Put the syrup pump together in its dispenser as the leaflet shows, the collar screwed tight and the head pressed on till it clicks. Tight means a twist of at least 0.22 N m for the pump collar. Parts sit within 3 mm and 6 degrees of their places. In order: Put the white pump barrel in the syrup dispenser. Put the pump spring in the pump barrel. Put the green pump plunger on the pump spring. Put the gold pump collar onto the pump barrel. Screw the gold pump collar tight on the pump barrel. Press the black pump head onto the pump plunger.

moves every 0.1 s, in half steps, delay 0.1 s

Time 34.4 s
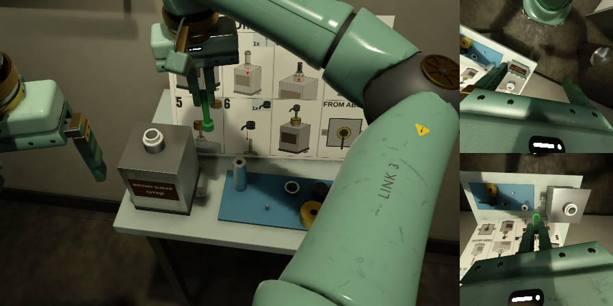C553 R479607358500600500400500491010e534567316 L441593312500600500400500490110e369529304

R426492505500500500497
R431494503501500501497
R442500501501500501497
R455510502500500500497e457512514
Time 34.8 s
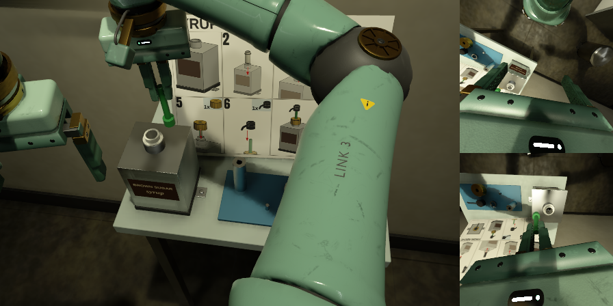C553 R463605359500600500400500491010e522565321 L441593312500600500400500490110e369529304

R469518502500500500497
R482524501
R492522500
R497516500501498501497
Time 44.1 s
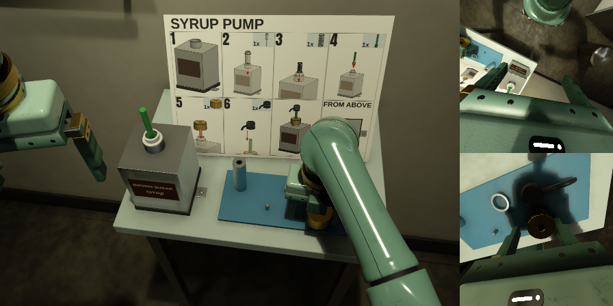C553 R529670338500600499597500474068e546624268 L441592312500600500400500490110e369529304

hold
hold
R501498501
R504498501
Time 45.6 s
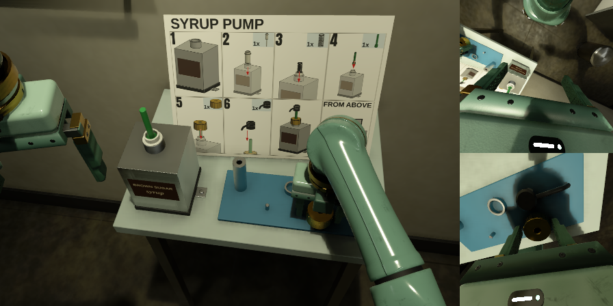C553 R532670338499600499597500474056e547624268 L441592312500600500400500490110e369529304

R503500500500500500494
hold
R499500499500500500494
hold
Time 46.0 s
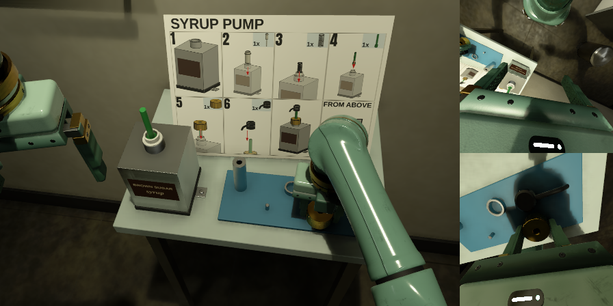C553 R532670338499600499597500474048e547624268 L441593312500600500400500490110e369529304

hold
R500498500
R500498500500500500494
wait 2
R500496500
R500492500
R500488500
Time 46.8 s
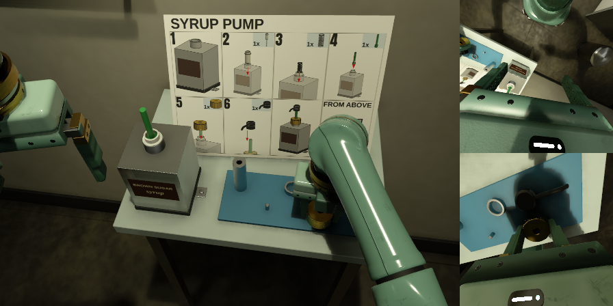C553 R532669338499600499597500474048e547623269 L441592312500600500400500490110e369529304

R500484500
R500478500
R500472497
R500468497500496500500
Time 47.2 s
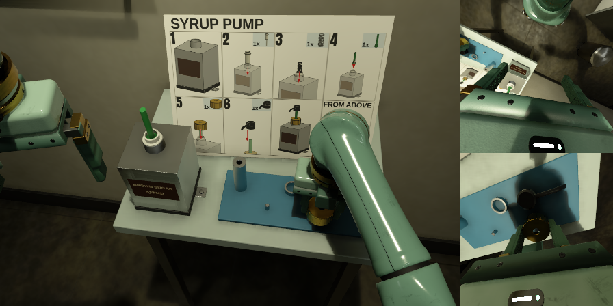C553 R532665338500600499597500474048e550621269 L441593312500600500400500490110e369529304

R500464500500494500500e510486507
R499458501500488500500
R497454500500480500500
R500450500500476500500
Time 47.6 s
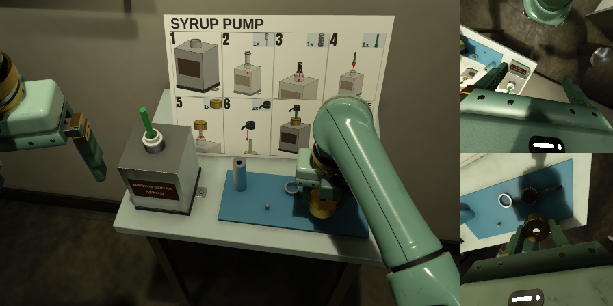C553 R532656338500600500599500483048e553617271 L441593312500600500400500490110e369529304

R503444500500474500500
R500442500499472501500
R497438503499468501500
R494436503500468500500
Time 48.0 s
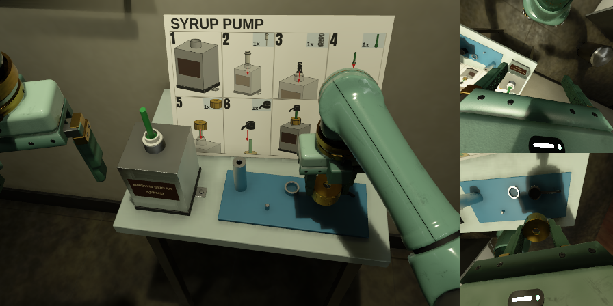C553 R532642339500600499600500508048e558608274 L441593312500600500400500490110e369529304

R490436501500468500500e525448520
R484438501500468500500
R480438503499468501500
R473440504499468501500e508452528
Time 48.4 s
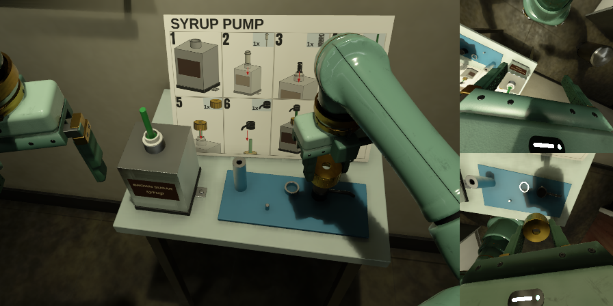C553 R529631339500600499596500529048e562598279 L441592312500600500400500490110e369530304

R467442507500470500500e505450531
R462448509501470501500e500454534
R459452512501468501500e493456538
R455456514500468500500e488460539
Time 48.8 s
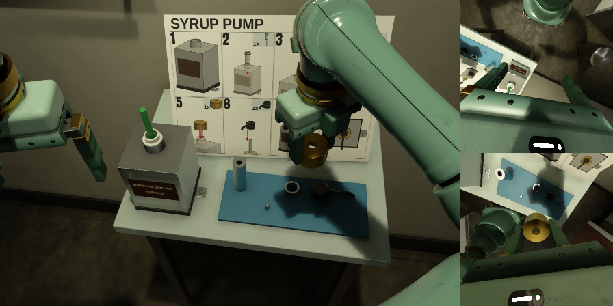C553 R521620341501600499586500551048e562588287 L441593312500600500400500490110e369530304

R449458514499470501500e483462542
R446464514499468501500e478468541
R448468515501468501500e477468539
R445470515501468501500e474468539
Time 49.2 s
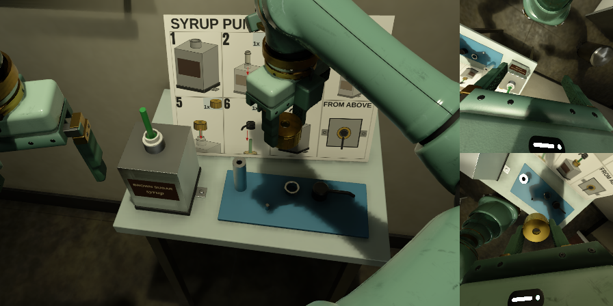C553 R511612345501600499572500569048e558580296 L441593312500600500400500490110e369529304

R442470515501468501500e471468539
R440470513500470500500e470470538
R440472511500470500500e463474539
R443474514500468500500e464474535
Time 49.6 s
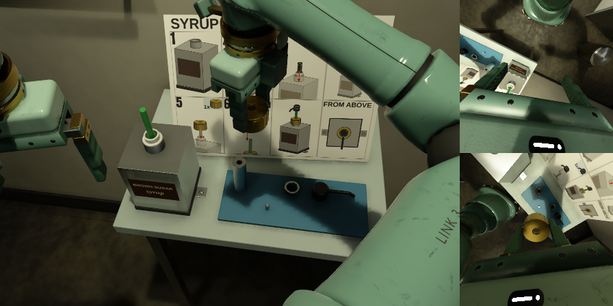C553 R498606348501600499554500584048e551573305 L441593312500600500400500490110e369529304

R445474518501468501500
R445476515501468501500
R442476515500468500500e456478532
R440482513500468500500e454476531
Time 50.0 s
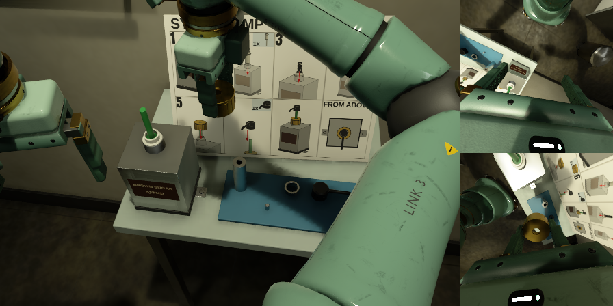C553 R486601352501600499532501595048e541569312 L441593312500600500400500490110e369529304

R438486513501470501500e450490529
R438492513501480501500
R438496513
R440498513500498500500
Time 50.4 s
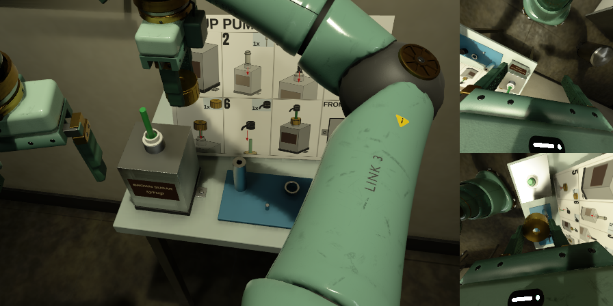C553 R473599355501600499517501598048e530567318 L441593312500600500400500490110e369529304

R445498512
R450500509
R456504507
R463512505
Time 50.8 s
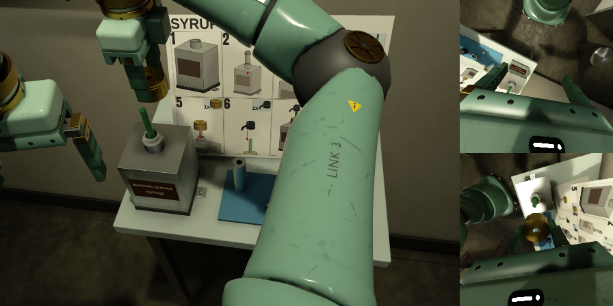C553 R462600357501600499517501599048e520567322 L441592312500600500400500490110e369529304

R473520504
R483522503
R492522500
R496520499
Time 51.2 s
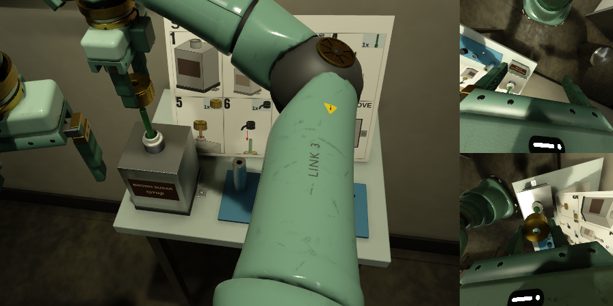C553 R458604358501600499517501599048e516570323 L441593312500600500400500490110e369529304

R499518499
R500512500
R501506499
R500502497
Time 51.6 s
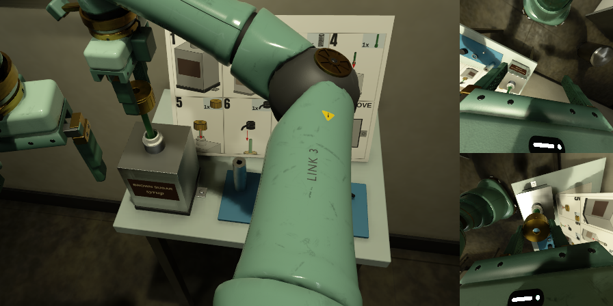C553 R457607358501600499517501599048e516573323 L441593312500600500400500490110e369529304

hold
hold
hold
R500502500
R501508501
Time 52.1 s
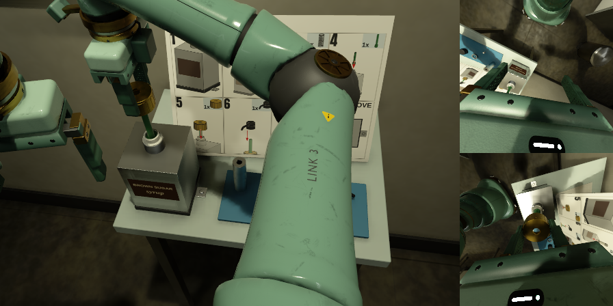C553 R457608358501600499517501599048e516573323 L441592312500600500400500490110e369529304

R501512501
R500514500
R500514500
R500516500
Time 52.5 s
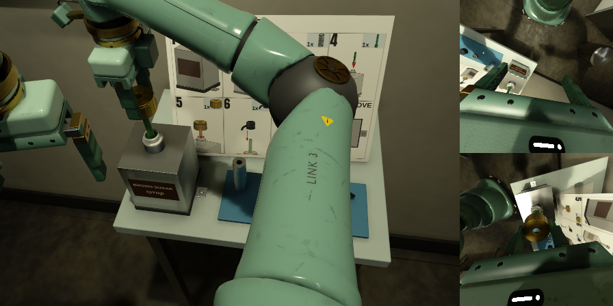C553 R458611359501600499517501599048e516575322 L441593312500600500400500490110e369529304

R500516497
R500514497
R500512497
R499510499
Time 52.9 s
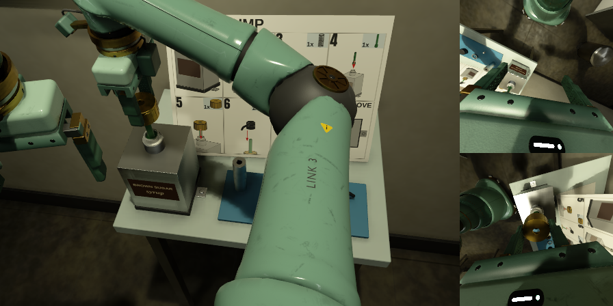C553 R458614358501600499517501599048e517578322 L441592312500600500400500490110e369529304

R500508500
R500506500
hold
hold
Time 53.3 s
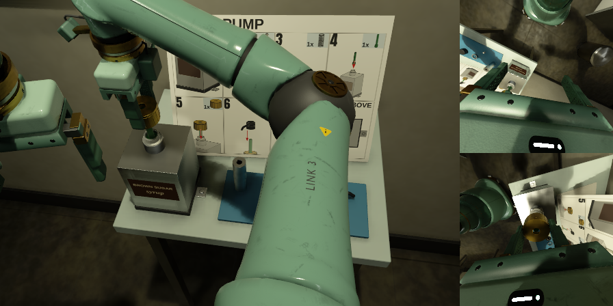C553 R457616359501600499517501599048e516579322 L441592312500600500400500490110e369529304

hold
R500500497
R500502497
R501502499
R500502500
R500504500
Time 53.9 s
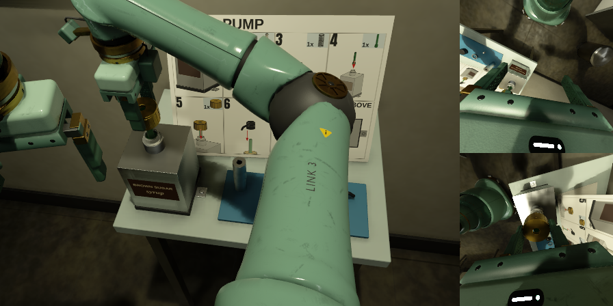C553 R458617359501600499517501599048e516580322 L441593312500600500400500490110e369529304

R499506499
R499504499
R499504499
R501504499
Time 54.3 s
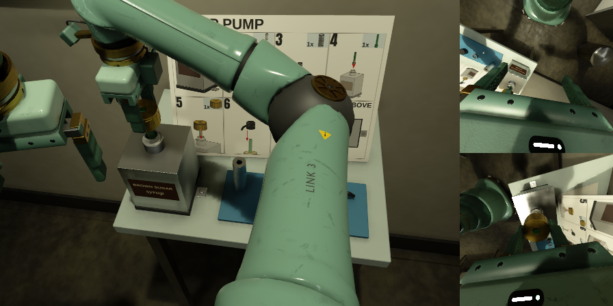C553 R457618359501600499517501599048e516581322 L441592312500600500400500490110e369529304

R501504499
hold
hold
hold
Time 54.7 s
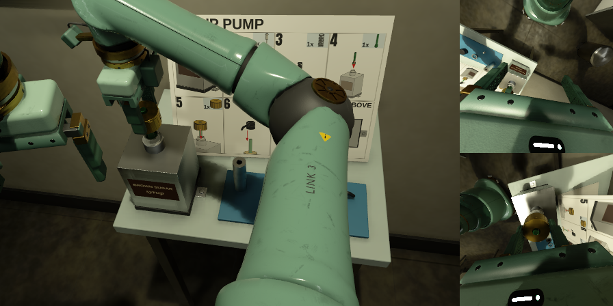C553 R458619359501600499517501599048e516581321 L441593312500600500400500490110e369529304

R500504500
R501508499
R501512499
R500514500
R500518500
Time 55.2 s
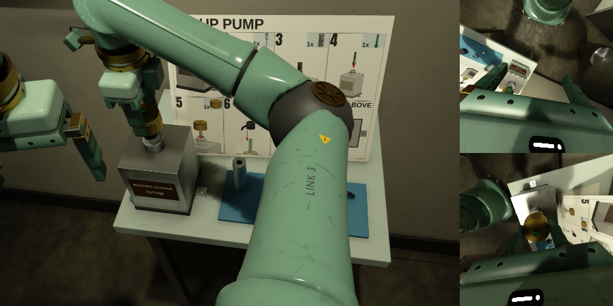C553 R458621359501600499517501599048e516583321 L441593312500600500400500490110e369529304

R500518500
R499518499
R499518499
R499518499
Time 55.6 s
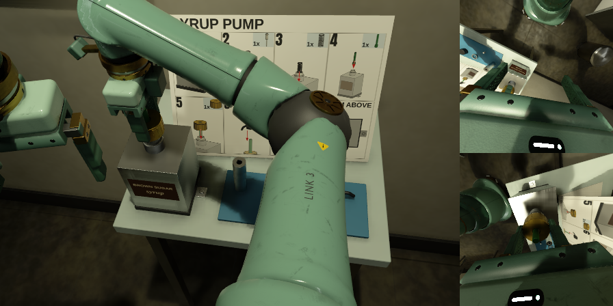C553 R458626359501600499517501599048e516587320 L441592312500600500400500490110e369529304

R497514500
R497510500
R500508500
hold
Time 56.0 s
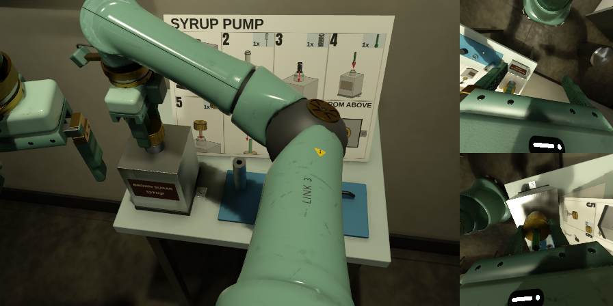C553 R457628359501600499517501599048e516589320 L441593312500600500400500490110e369529304

hold
hold
R499500499
R500502500
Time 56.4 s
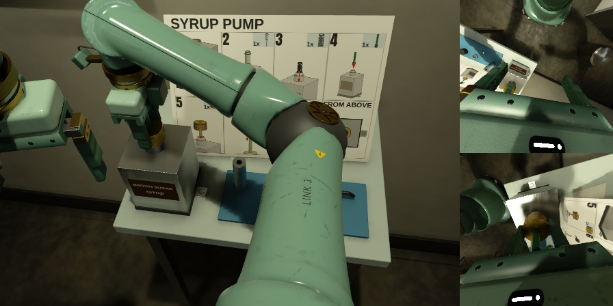C553 R457629359501600499517501599048e516589320 L441592312500600500400500490110e369529304

R500502500
R500502500
R500502500
R500504497e499512496
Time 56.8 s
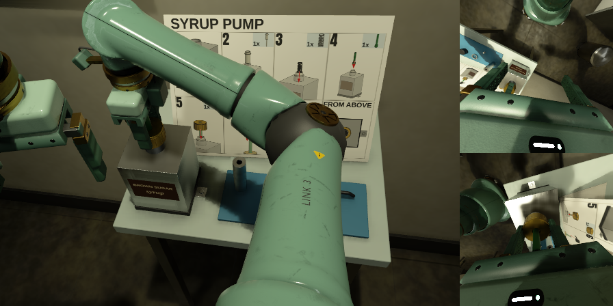C553 R457630359501600499517501599048e515589320 L441592312500600500400500490110e369529304

R500504497
R500504500
hold
hold
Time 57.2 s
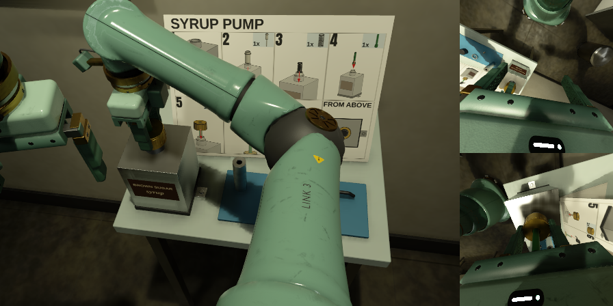C553 R457630359501600499517501599048e515591319 L441592312500600500400500490110e369529304

hold
R500502500500510500500
R499502499500522500500
R500502500500532500500
R500504500500536500500
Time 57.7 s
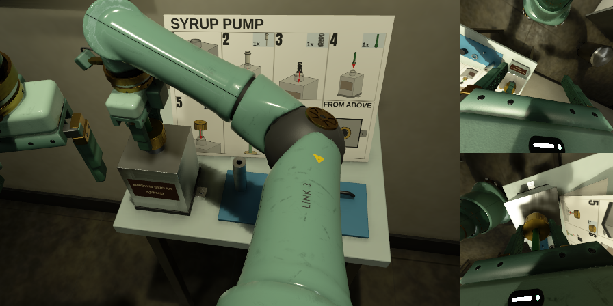C553 R457630359501600499527501596048e516590319 L441592312500600500400500490110e369529304

R500504500500538500500
R500504500500538500500
R500504500500538500500
R500504500500538500500
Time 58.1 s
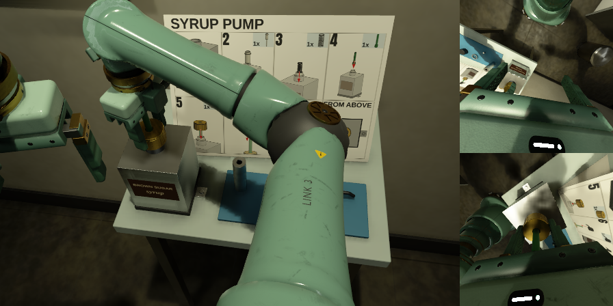C553 R457630359500600499555501583048e516588320 L441592312500600500400500490110e369529304

R500504500500538500500
R500504500500538500500
R500504500500538500500
R500504500500540500500
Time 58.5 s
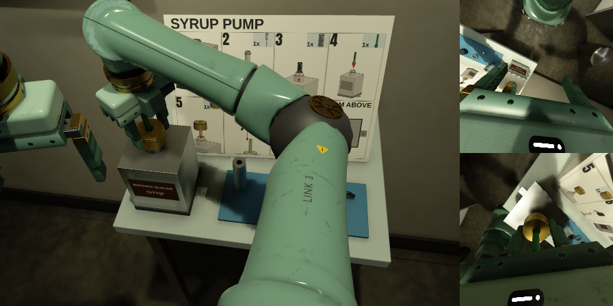C553 R457630359500600499574501568048e517586320 L441592312500600500400500490110e369529304

R500504500500538500500
R499504499500538500500
R500504500500538500500
R500504500500538500500
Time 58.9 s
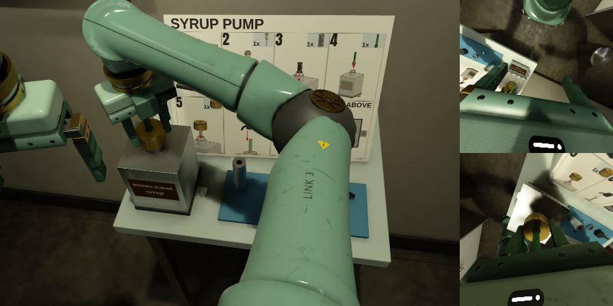C553 R457630359500600499591501542048e518584321 L441592312500600500400500490110e369529304

R500504500500538500500
R500504500500538500500
R500504500500534500500
R500504500500528500500
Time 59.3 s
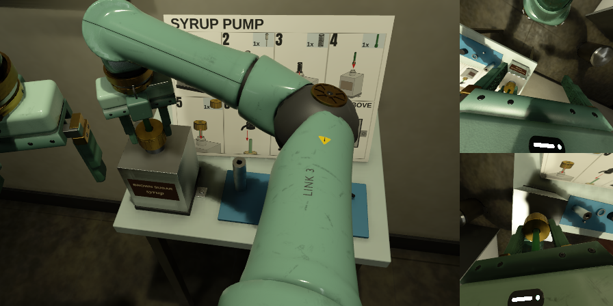C553 R457630359500600499599501516048e518582321 L441592312500600500400500490110e369529304

R500504500500516500500
hold
hold
R500504500500512500500
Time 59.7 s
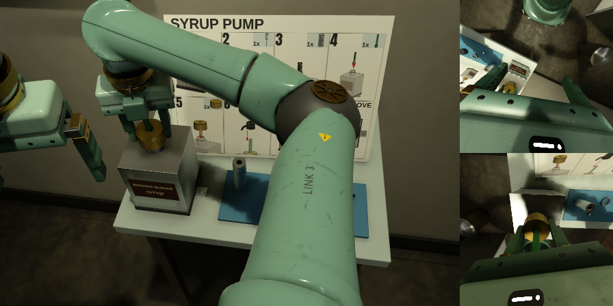C553 R457630359500600499600501510048e518582321 L441592312500600500400500490110e369529304

R500504500500522500500
R500504500500530500500
R500506500500534500500
R500504500500536500500
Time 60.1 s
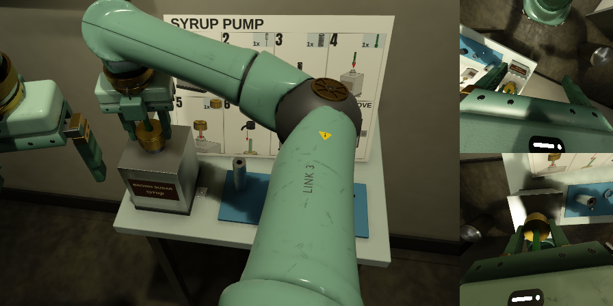C553 R457630359499600500600501493048e518581321 L441592312500600500400500490110e369529304

R500504500500536500500
R500504500500536500500
R500504500500538500500
R500504500500538500500
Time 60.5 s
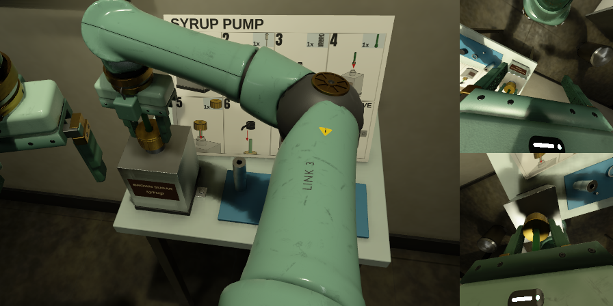C553 R457630359499600500594501467048e519579321 L441592312500600500400500490110e369529304

R500506500500536500500
R500506500500536500500
R500504500500536500500
R500504500500536500500
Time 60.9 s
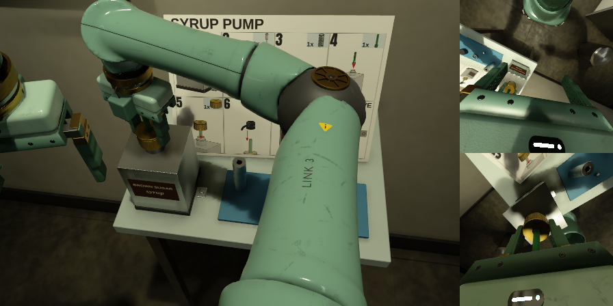C553 R457630359499600500582501443048e519577322 L441592312500600500400500490110e369529304

R500504500500536500500
R500504500500536500500
R500504500500538500500
R500504500500538500500
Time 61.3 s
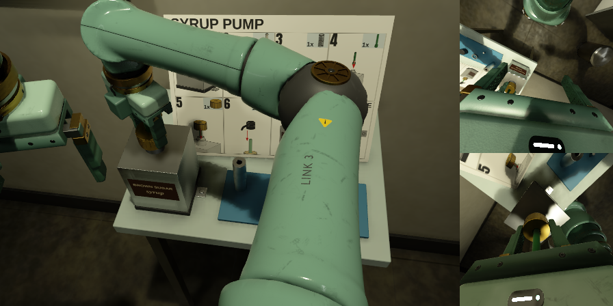C553 R457630359499600500565501424048e519575322 L441592312500600500400500490110e369529304

R500504500500536500500
R500506500500536500500
R501506499500536500500
R501506499500536500500
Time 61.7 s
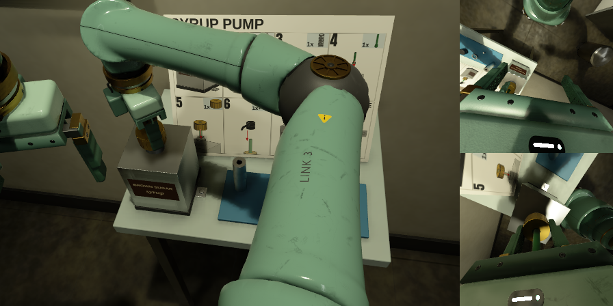C553 R456630359499600500542501409048e519574322 L441592312500600500400500490110e369529304

R500506500500536500500
R500506500500536500500
R501506501500538500500
R501506501500538500500
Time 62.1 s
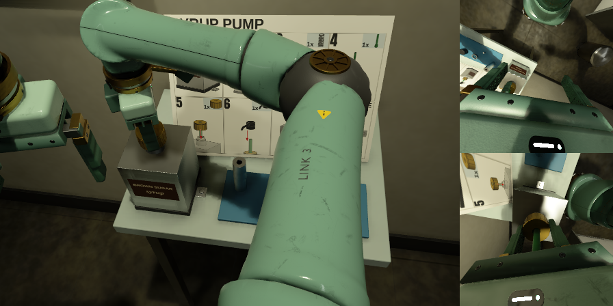C553 R456630359500600501518501402048e519572322 L441592312500600500400500490110e369529304

R501506501500536500500
R503506500500536500500
R501506499500538500500
R501506499500536500500
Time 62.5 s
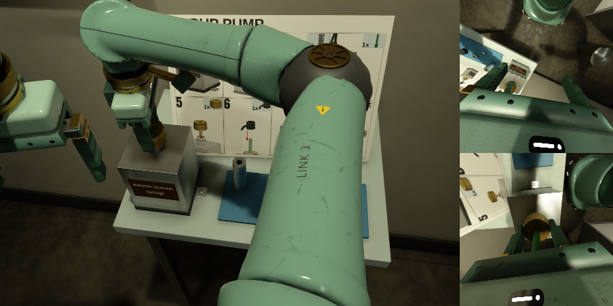C553 R456630359500600501491501400048e519570322 L441592312500600500400500490110e369529304

R501506499500534500500
R501506499500532500500
R501506499500528500500
R501506499500516500500
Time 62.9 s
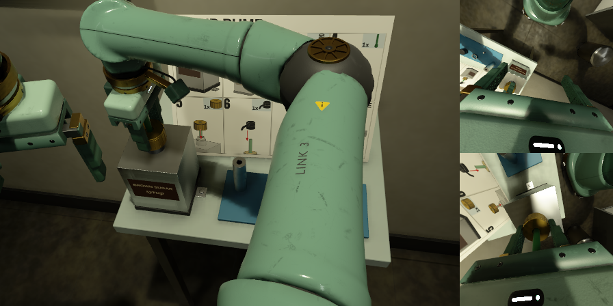C553 R457631359500600501467501406048e519569322 L441592312500600500400500490110e369529304

hold
hold
R501506499500512500500
R501506499500524500500
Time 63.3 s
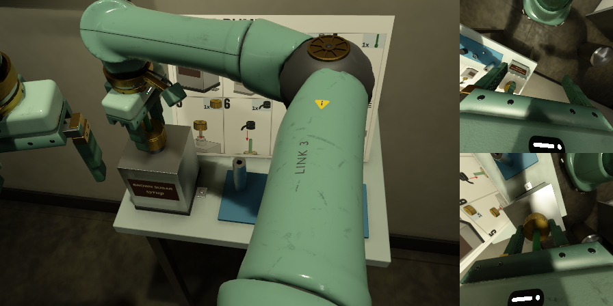C553 R457631359500600501462501407048e519569322 L441592312500600500400500490110e369529304

R501506499500530500500
R500506500500534500500
R500506500500538500500
R500506500500538500500
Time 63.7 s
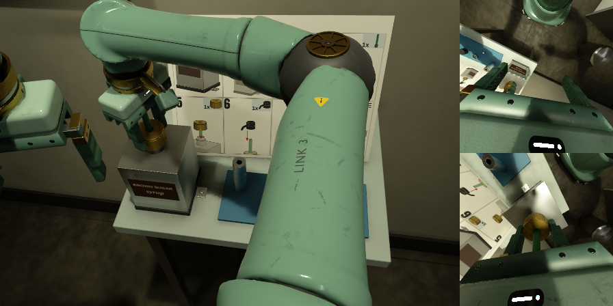C553 R457631360500600501439501421048e519567322 L441592312500600500400500490110e369529304

R500506500500538500500
R501506499500538500500
R501506499500538500500
R501506499499538501500
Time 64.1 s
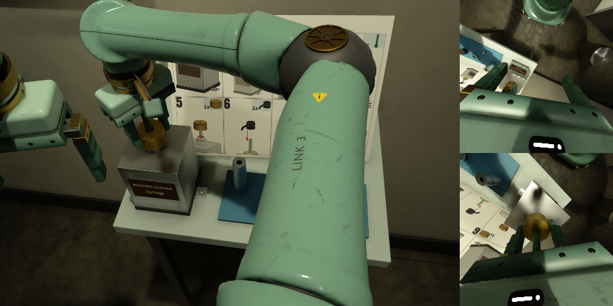C553 R457631360500600501422501438048e519565322 L441592312500600500400500490110e369529304

R501506499499538501500
R501506499499538499500
R501506499499538499500
R501506499500538500500
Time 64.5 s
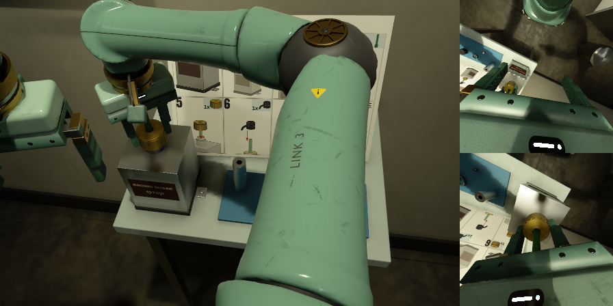C553 R457631360500600501408500461048e518564323 L441592312500600500400500490110e369529304

R501506499500538500500
R500506500500538500500
R501506499500538500500
R501506499500538500500
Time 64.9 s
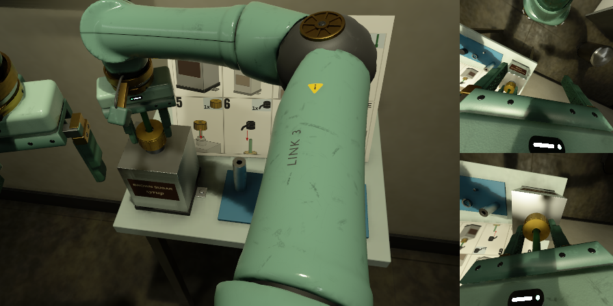C553 R457631360500600501401500488048e518562323 L441592312500600500400500490110e369529304

R501506499500538500500
R500506500500538500500
R499506499500538500500
R499506499500538500500
